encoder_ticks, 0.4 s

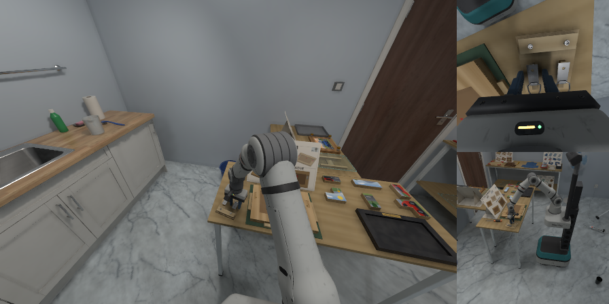R joints -25 41 104 0 35 41, 547 223 825, 0 0 -100, 28 96 0, 38. Torso joints 480. Base. Camera 11 166 1531, 82 15 -55, 18 -98 0
1768,2513,3228,2050,2449,2510,38,480,0,0,2048

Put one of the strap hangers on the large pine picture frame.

1768,2514,3227,2050,2449,2510,26,480,0,0,2048
